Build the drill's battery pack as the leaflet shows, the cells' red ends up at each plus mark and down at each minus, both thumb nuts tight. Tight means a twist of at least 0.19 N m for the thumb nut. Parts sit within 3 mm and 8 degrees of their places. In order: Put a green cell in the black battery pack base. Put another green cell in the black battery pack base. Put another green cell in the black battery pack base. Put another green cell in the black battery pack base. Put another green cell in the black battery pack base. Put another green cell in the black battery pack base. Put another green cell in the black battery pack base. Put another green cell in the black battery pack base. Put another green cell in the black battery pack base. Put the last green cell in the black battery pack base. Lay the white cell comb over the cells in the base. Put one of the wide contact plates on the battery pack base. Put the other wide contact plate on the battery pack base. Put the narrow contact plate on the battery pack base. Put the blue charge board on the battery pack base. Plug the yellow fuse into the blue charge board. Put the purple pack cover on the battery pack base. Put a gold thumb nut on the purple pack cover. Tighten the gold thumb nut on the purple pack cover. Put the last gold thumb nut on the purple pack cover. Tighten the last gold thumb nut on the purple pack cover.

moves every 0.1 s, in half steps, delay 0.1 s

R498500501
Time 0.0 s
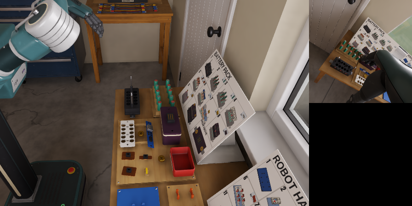C541 R432602468500600500600500507096t515488623i521606624m504606625r487607622l472604602e436563389

Rm500498500
Ri498500500m500481499r500489501l500498501
Ri496500500m500456485r500458494l502476507
Ri495500500m502444462r502436467l506446496
Rm502457456r503448447l507438468
Ri498500500m502481468r502476454l504461454
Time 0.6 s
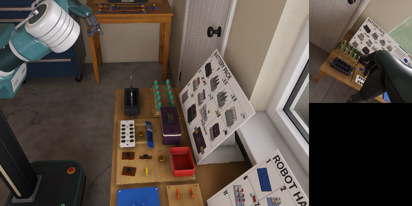C541 R432602468500600500600500507073t515488623i516605624m505548592r489543592l477551599e436563389

Rm501495486r501496475l502487462
Rm500499494r500500493l500501484
Ri499499500m500500495r500500496l501500495
R501502502500496500500t500506501i499494501l501500497
R510506503500492500500t500511501i500489501r500500499e500500487
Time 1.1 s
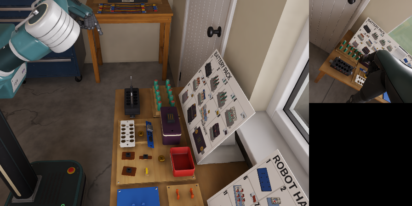C541 R432602468500600500600500508069t515489623i515603624m506544575r490540566l479539561e436563389

R520512503500488500500t500512501i500486501l500500499e498496477
R529518502499482498500t500513500i500487500e499496468
R537526502500474500500t500513500i500487500e506512464
R544532503500470500500t500513500i500488500
R551534505502468499500t500514500i500487500
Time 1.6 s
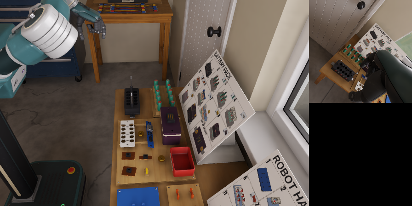C541 R440607468500600500597500524042t515507624i515584625m506544574r490540566l479539560e436564383

R553532506502468499500t500512500i500488500
R551532507500466500500t500510500i500489500
R551534505499466498500t500508500i500495500
R551536505501468497500t500498500i500499500
R549534506502468499500t501511498i502487497m500500499r500500499l500500499
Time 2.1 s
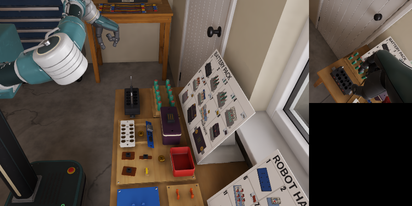C541 R456617469500600500583500556019t515523624i515570625m506543574r490540566l479539560e443580373

R549534506500466500500t500501500i500498500m501500500r500501500l501500500
R550534508500466500500t500509498i500492498m500500499r500500499e509542484
R551534507502468499500t501521494i502482494m500500497r500501498l501501498
R551534505502468499500t499499501i499504501m500500501r500500501l500501500
R552536503500466500500r500500501l500500501
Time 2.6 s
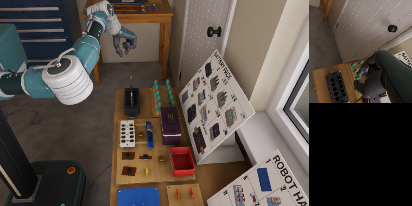C541 R469626470500600500564500577000t516537621i517554622m506543572r490541565l479539558e445589370

R552534503500466500500m500500502
R551534505501468497500t500494501
R551536505501468497500
R544532503500466500500
R537526504500466500500
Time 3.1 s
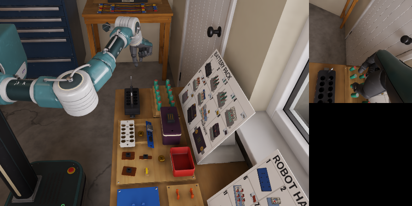C541 R485636471499600500534500594015t515526625i515568625m506544574r490540566l479539560e447603373

R531522504501466497500
R527524503501466497500
R527526503500468500500
R530530502498472501500e502514542
R537542504499480498500
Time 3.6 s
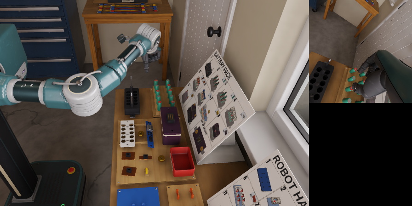C541 R494644471499600500504500600015t515526625i515568625m506543574r490540566l479539560e448609382

R544558503499486498500
R539570503500488500500
R525570506500490500500
R513560506499492498500
R508548504499492498500
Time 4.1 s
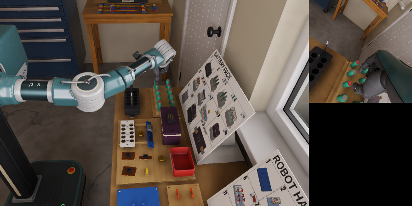C541 R503661472499600500493500600015t515526625i515568625m506543574r490540566l479539560e448618394

R504534501499494498500
R501520502499496498500
R499508503
hold
R496500501500500500500
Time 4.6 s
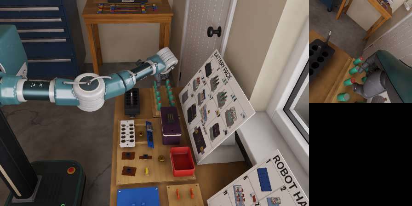C541 R504666472500600500490500599015t515526625i515568625m506543574r490540566l479539560e447620397

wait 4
R494498502
hold
R496498499
hold
hold
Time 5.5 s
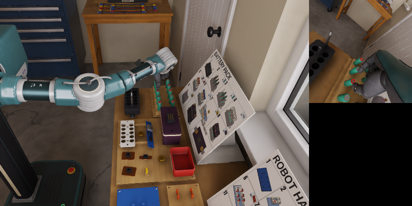C541 R504666472500600500490500599015t515526625i515568625m506543574r490540566l479539560e447620396

hold
R496500501500506500500
R496502501500510500500
R498504501500516500500
R499506498500524500500
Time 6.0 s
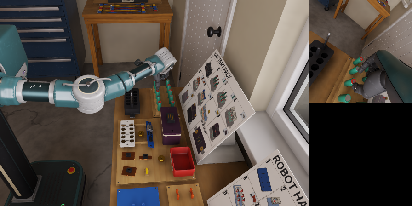C541 R504667472500600500497500600015t515526625i515568625m506543574r490540566l479539560e447621394

R497508499500530500500
R498510501500532500500
R498510501502534499500
R498510501500536500500
R500508500499532498500
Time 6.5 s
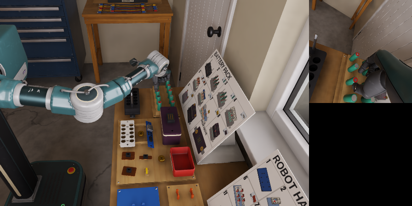C541 R504670472499600500528500596015t515526625i515568625m506543574r490540566l479539560e447622385

R499506503499528498500e502490487
R500506500500524500500
R500504500500518500500
R498502501500512500500
R498500501500506500500
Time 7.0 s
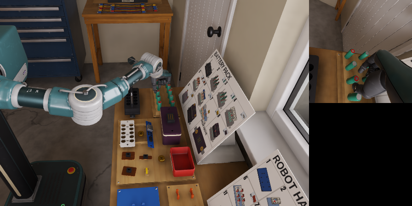C541 R504671472500600500546500589015t515526625i515568625m506543574r490540566l479539560e448621382

R498500501
hold
hold
R498502501
R498506501
R496512501
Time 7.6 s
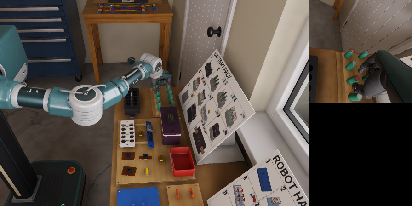C541 R504672472500600500547500588015t515526625i515568625m506543574r490540566l479539560e448621382

R497514503
R499512503
R498510501
R496508501
hold
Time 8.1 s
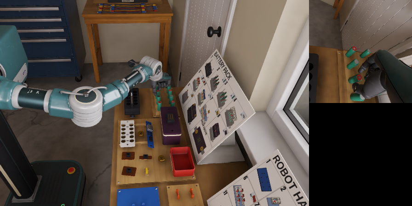C541 R504675472500600500547500588015t515526625i515568625m506543574r490540566l479539560e447623383

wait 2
Rt500506500i500495500
R498500501
Rt500506500i500494500
Rt500505500i501494500
Rt500505500i501494500
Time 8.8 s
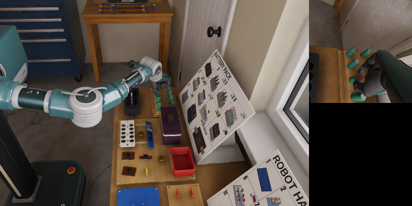C541 R504676472500600500547500588007t515531625i515563626m506543574r490540566l479539560e447623383

Rt501504499i501495499l500500499
Rt501510496i501490496m500500498r500500498l500500498
Rt502516494i503484494m500500497r500500497l501500497
Rt502518494i503484494m500500497
Ri503483494m500500497r500500497l501501497
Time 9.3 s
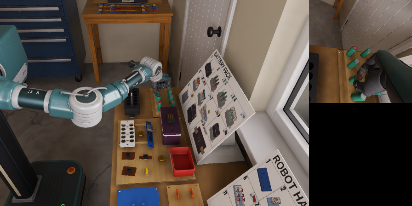C541 R504676472500600500547500588004t515533624i516560625m506544572r490540564l479539558e447623383

Rm500500497r500500497
Rm500500497l500500498
Rm500500497r500500497l500500498
hold
Rm500500497r500501497l500501498
R498492501
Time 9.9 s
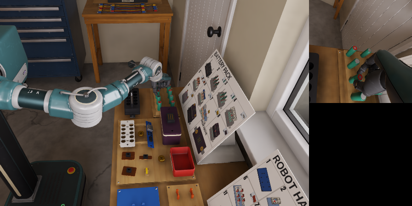C541 R504676472500600500547500588004t515533624i516560625m507544567r490540559l479540554e447623383

R496480501m500500497r500501498l500501498
R496464501
R495450504
R488444502500498500500m500501499r499501499l500501499
R475446501500494500500e502470489
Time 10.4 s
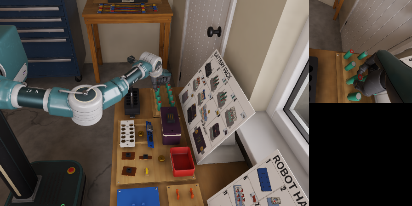C541 R504667472500600500547500588004t515533624i516560625m507544564r490541557l478541552e448618381

R467458497500484500500
R464478496500474500500r500502499
R462496495498470501500
R456498497498468501500
R450496497500468500500
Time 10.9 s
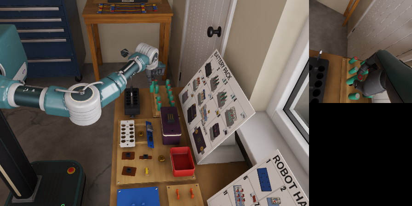C541 R495660470500600500528500596005t515533624i516560625m507545563r490543556l478542551e448617377

R449498493500468500500
R450500492500468500500
R454500495501468502500
R459502498501472502500e498504494
R463508498498478501500
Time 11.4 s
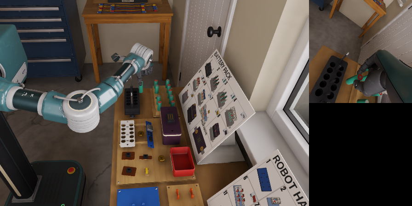C541 R483660469500600501498499600005t515533624i516560625m507545563r490543556l478542551e447620373

R471518498498486501500
R484530497t503512496i501489496m500500499
R494530500t502508498i500493498
R496520501
R496510501m500500501
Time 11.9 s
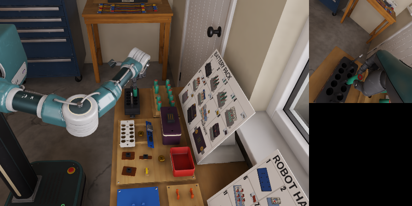C541 R478666468499600500490500599005t516533624i515561626m507545562r490543556l478542551e446623372

Rt501508498r500500501
hold
hold
hold
hold
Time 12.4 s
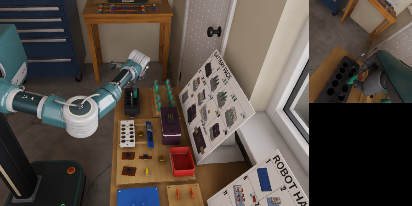C541 R478667468499600500490500599005t516533624i515561626m507545563r490543557l478542551e446623372

R501498502
hold
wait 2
R497502503t499508498
R495504504
R495506504
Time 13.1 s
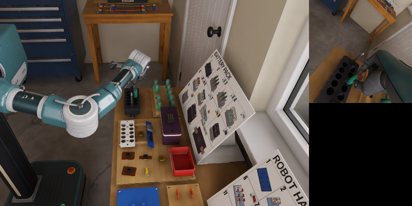C541 R478667468499600500490500600005t516533624i515561626m507545563r490543557l478542551e446623373

R496504501
R498504501
R498504501
R498504501
R498504501
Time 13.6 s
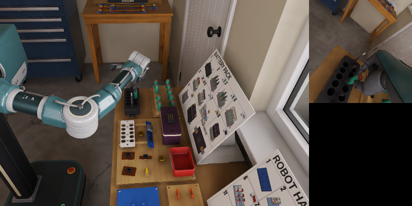C541 R478668468499600500490500600005t515533624i515561626m507545563r490543557l478542551e446624372

R498506501
R498508501
R496510501
R496510501
R497510503
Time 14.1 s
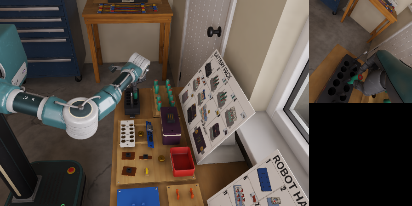C541 R478670468500600500490500600005t515533624i515561626m507545563r490543557l478542551e446625372

R499510503
R496510501
R498508501
R498508501
R497510503
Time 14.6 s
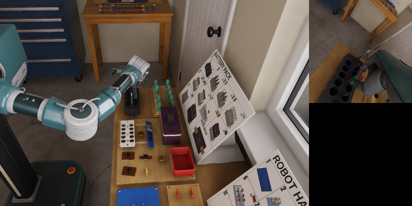C541 R478673468499600500490500600005t515533624i515561626m507545563r490543557l478542551e445627372

R496508501
R498504501
R498502501
R498502501
R498504501
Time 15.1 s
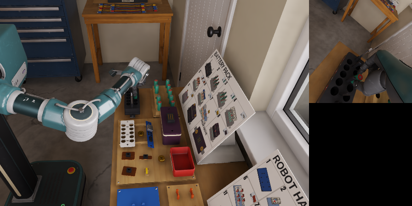C541 R478675468499600500490500600005t515533624i515561626m507545563r490543557l478542551e445628373

hold
R498502501
R499504503
R498500501
Rt502509498i502490497
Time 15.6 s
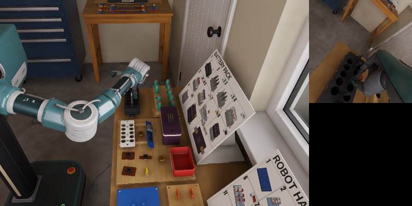C541 R478676468500600500490500600005t515533624i515561626m507545563r490543557l478542551e445628373

Rr500500499
Rt501509497
Rm500500499
R497500503
hold
Rt500504499i500495499
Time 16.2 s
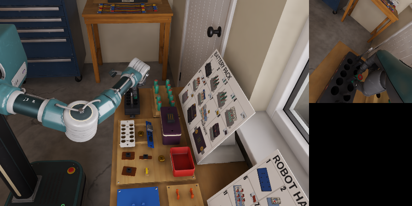C541 R478675468499600500490500600005t515533624i516561626m507545563r490543556l478542551e445628373

Rt500500501i500501500m500500501
Rt500499500
Rt500499500i500502500
Rt500498500i500502500
Rt501497500i500503500
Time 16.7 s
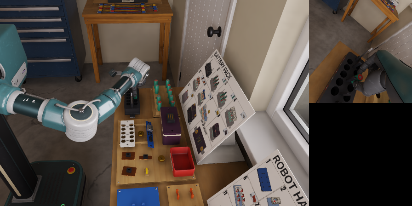C541 R478675468499600500490500600008t515531625i516563626m507545563r490543556l478542551e445628373

Rt500495500i499504500m500499504r500500503l500500502
Rm500500504r500498506l501498505
Rt499498500m500499504r500499504l500498503
Rm500498505r500498505l501498505
Rr500499504l500500503
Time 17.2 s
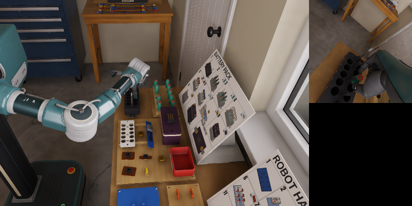C541 R477676468499600500490500600015t515526625i515567626m507544568r490542561l478540555e445628373

Rm500499504r500498503
Rr500500502l500500502
Rr500500502
Rm499501502
hold
Rl500499501
R498490501m500501501
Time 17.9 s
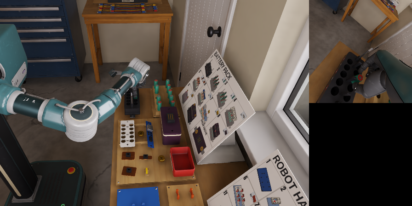C541 R478676468499600500490500600014t515526625i515567626m506543573r490540566l479540559e445628373

R500478500
R506462504
R510448509
R515450518500506500500
R521470524501518504500
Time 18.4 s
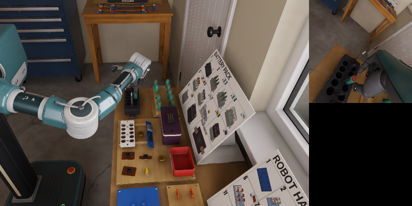C541 R480666469500600500491500600014t515526625i515567626m506543574r490540566l478539560e446623375

R529486532502528506500
R535496538502532506500
R541498543500534506500
R542498546500534506500e504486552
R543498548502534506500
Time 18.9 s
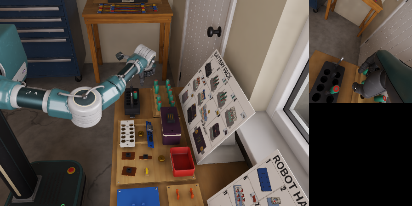C541 R489664479494600502518499598014t515526625i515567626m506543574r490540566l478539560e448620386

R544498546502534506500
R540498541502534506500
R534500535502534506500
R525514529501526504500
R522534526501516502500
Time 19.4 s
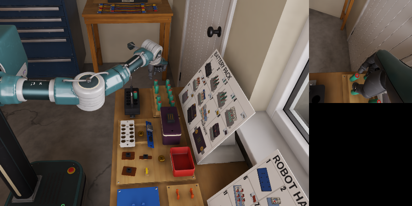C541 R500664490488599507547500588014t515526625i515567626m506543574r490540566l478539560e447619400

R515546518
R505546509
R500536500
R497520499e498506505
R497508499
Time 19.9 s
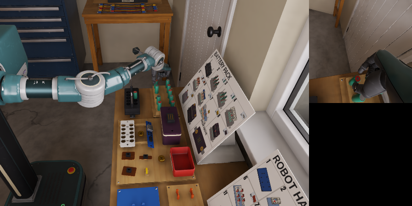C541 R503675493488599507551500586014t515526625i515567626m506543574r490540566l478539560e445623405

R498502501
hold
hold
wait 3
R495498498
hold
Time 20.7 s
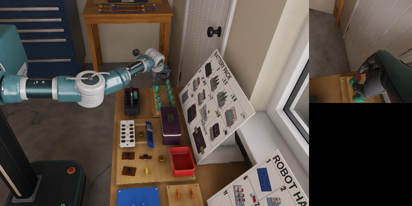C541 R503675493488599507551500586014t515526625i515567626m506543574r490540566l478539560e445623405

hold
hold
R496500499t500505500i500495500
Rt500506500i500493500
R496500499t500506500
R496498499t500505500i501493500
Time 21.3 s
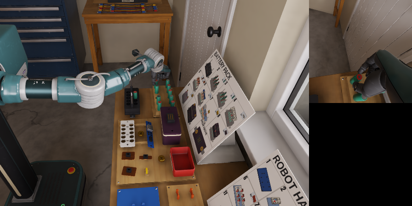C541 R503675493488599507551500586008t515530625i515563626m506543574r490540566l478539560e445623404

Rt500502499i500496499
Rt501508498i502490497m500500499r500500499l501501499
Rt502515495i503485494m500500497r500500497l501500497
Rt502519493i503483493
Rm500500497r500500497l501500497
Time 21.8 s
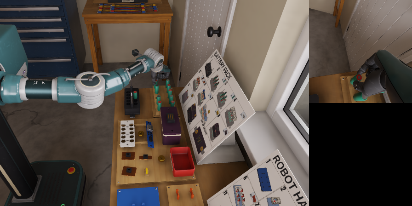C541 R502675492488599507551500586005t515531625i516559625m506544572r490540564l479539558e445623404

Rt502519494i502483494m500500497r500500497l501500497
Rm500500497
R496486501t503518495m500500497r500500497l500500498
R496470499m500500497r500500497l500500498
R496452499
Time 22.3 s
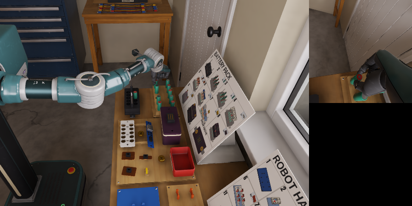C541 R502674493488599507551500586004t515533624i515560626m506544568r490540560l479539554e446622403

R493442498i503482493m500500497r500501497l500501498
R483444493500494500500e507468483
R472452487500486500500m500500497
R468470482500478500500
R466486482500470500500m500501498r499501499l500501499
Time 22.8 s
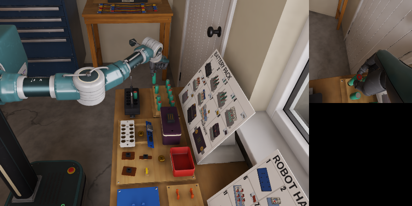C541 R498660490488599507545500589004t515533625i516560626m507544564r491541557l479540552e448616397

R461496480500466500500e501506480
R454498478500466500500e501498474
R451498475500466500500
R451500475498466501500t503518494r500501499l500501500
R451500475499466503500
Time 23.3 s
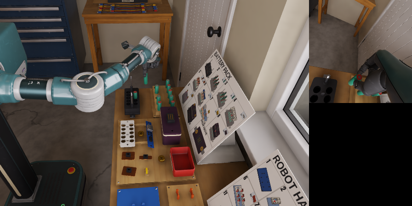C541 R487659484487599503515499599005t515533625i516560626m507545563r490542556l478541551e448617390

R456500478501468502500
R463504481500472500500
R472510487498478501500
R481522494
R487532498e499514496
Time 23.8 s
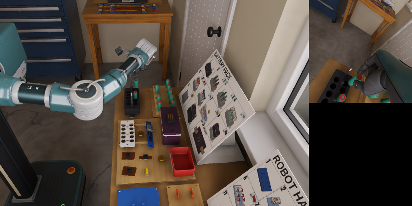C541 R478661479486599499490500600005t515532625i516560626m507545563r490543556l478542551e447621386

R494528500500500500500
R498516501
hold
hold
hold
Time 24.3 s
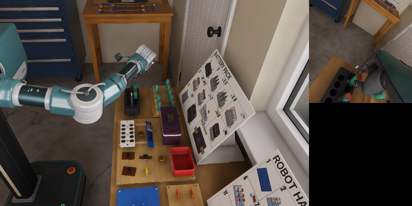C541 R477666479486599499490500600005t515532625i516560626m507545563r490543556l478542551e447622386

hold
hold
R497500503
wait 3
R499500503
R499504503
R499506503
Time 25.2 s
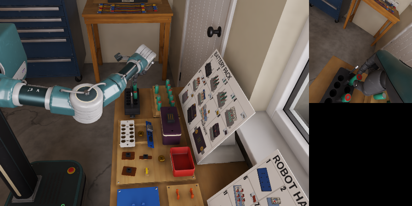C541 R477667479486599499490500600005t515532625i516560626m507545563r490543556l478542551e447623386

R498506501
R498504501
R498504501
R499504503
R499504503
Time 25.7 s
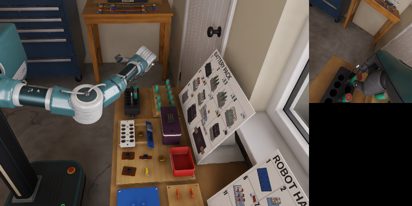C541 R477668479486599499490500600005t515532625i516560626m507545563r490543556l478542551e447624386

R498506501
R498508501
R498508501
R499508503
R498510501
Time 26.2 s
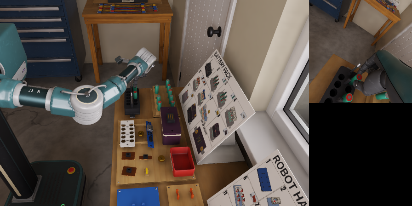C541 R477671479486599499490500600005t515532625i516560626m507545563r490543556l478542551e447625387

R496510501
R498510501
R498510501
R498508501
R498508501
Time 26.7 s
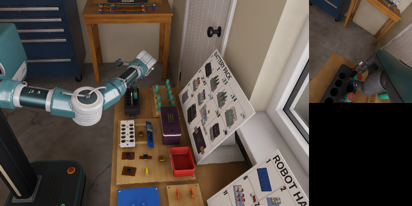C541 R477673479486599499490500600005t515532625i516560626m507545563r490543556l478542551e446626387

R499506503
R499504503
hold
R498500501
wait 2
Rt501509497i501491497
